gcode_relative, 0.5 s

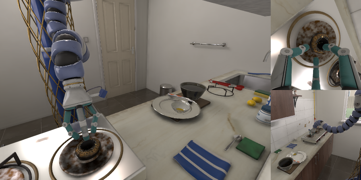R 583 -801 141, 27 -32 -91, -41 -89 19, 44, tips 0 -30 146, 26 16 147, -26 16 146. Camera 804 -1094 433, -16 91 -39, 98 17 -1

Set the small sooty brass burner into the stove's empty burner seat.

G91 G1 X-19.4 Y24.5 Z84.4 A0.7 B0.7 C-0.3 S44.0
